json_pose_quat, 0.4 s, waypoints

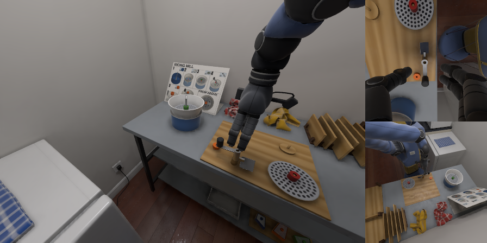R 483 -90 155, 0 0 -100, -93 37 0, 67, tips 0 -46 176, 15 43 178, -15 44 178. Base. Head 15 35. Camera 139 19 428, 79 21 -58, 26 -97 0
{"arm": {"position": [0.483, -0.090, 0.155], "rotation": [0.001, -0.561, 0.828, 0.002], "gripper": 0.067, "thumb": [0.000, -0.046, 0.176], "index": [0.015, 0.043, 0.178], "middle": [-0.015, 0.044, 0.178]}, "base": [0.000, 0.000, 0.000], "head": [0.263, 0.612]}

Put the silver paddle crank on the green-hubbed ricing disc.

{"arm": {"position": [0.490, -0.097, 0.119], "rotation": [-0.001, -0.590, 0.807, 0.000], "gripper": 0.055, "thumb": [0.000, -0.037, 0.176], "index": [0.015, 0.037, 0.178], "middle": [-0.015, 0.037, 0.178]}}
